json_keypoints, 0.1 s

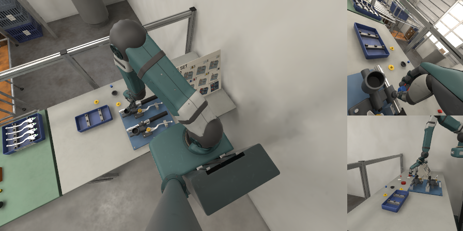R 496 217 121, -1 0 -100, 91 42 -1, 11, tips 15 34 125, 24 60 125, 6 60 125. Base. Head -25 68. Camera -8 149 934, 34 -16 -93, -42 -91 0
{"arm": {"points": [497.0, 217.5, 241.2, 482.3, 210.8, 121.3, 510.3, 223.6, 121.1], "thumb": [14.9, 34.2, 124.5], "index": [23.5, 59.7, 125.3], "middle": [5.9, 60.2, 125.3]}, "base": [0.0, 0.0, 0.000], "head": [-0.437, 1.188]}

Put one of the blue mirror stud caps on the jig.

{"arm": {"points": [496.1, 218.2, 240.1, 486.4, 213.6, 120.2, 504.5, 221.9, 120.0], "thumb": [14.9, 40.4, 123.0], "index": [22.9, 56.5, 124.4], "middle": [5.8, 57.1, 124.2]}, "base": [0.1, 0.0, 0.000]}
